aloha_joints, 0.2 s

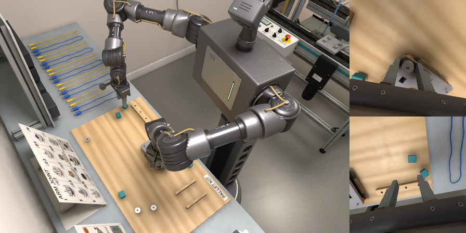R joints 96 51 -123 119 -63 -10 -34, 420 -353 157, 0 0 -100, 14 -99 0, 42. L joints 84 -6 -126 98 -55 -10 -137, 395 12 66, 0 0 -100, 52 -85 0, 36. Torso joints 905. Base. Camera 715 571 1250, -35 -51 -79, -87 49 7
[1.472, -0.098, -2.199, 1.706, -0.966, -0.176, -2.386, 0.32, 1.675, 0.891, -2.145, 2.069, -1.103, -0.176, -0.591, 0.38, 0.905, 0.000, 0.000, 0.000]

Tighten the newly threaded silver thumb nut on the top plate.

[1.455, -0.086, -2.174, 1.702, -0.993, -0.187, -2.234, 0.32, 1.675, 0.890, -2.144, 2.069, -1.103, -0.175, -0.591, 0.38, 0.905, 0.000, 0.000, 0.000]
